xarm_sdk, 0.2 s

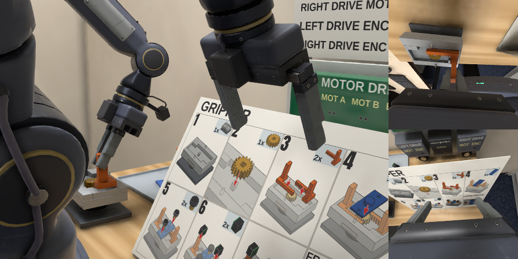R 352 -240 272, 42 0 -91, -1 -100 0, 110. L 333 183 128, -50 3 -86, -7 -100 1, 11. Base. Camera -29 -571 379, 61 76 -22, 79 -62 1
right.set_servo_cartesian([351.7, -240.5, 271.7, -179.8, -25.1, -0.4])
right.set_gripper_position(850)
left.set_servo_cartesian([333.0, 182.8, 127.8, 179.6, 30.2, -4.5])
left.set_gripper_position(87)
base.move(0.0, 0.0, 0.0)

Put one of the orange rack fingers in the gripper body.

right.set_servo_cartesian([351.8, -240.3, 271.7, -179.8, -25.1, -0.4])
left.set_servo_cartesian([332.0, 182.5, 126.9, 179.6, 30.3, -5.0])
left.set_gripper_position(0)
base.move(0.1, 0.0, 0.0)
